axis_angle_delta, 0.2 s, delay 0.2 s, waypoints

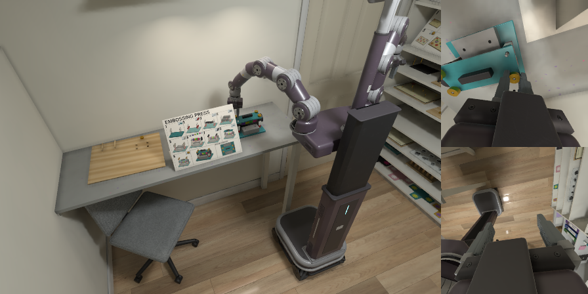R 229 -469 329, 0 -1 -100, 0 -100 1, 94. L 519 372 116, 1 0 -100, 45 89 0, 22. Base. Camera -843 909 1094, 73 -23 -65, -34 -94 -5

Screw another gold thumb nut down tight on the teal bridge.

right position: 0.0 0.0 0.0; rotation: 0.98 -0.07 -0.18 0.3
left position: 0.0 -0.1 0.0; rotation: 0.00 0.04 -1.00 1.8; gripper: 1.3
base: 0.0 -0.1 0.0
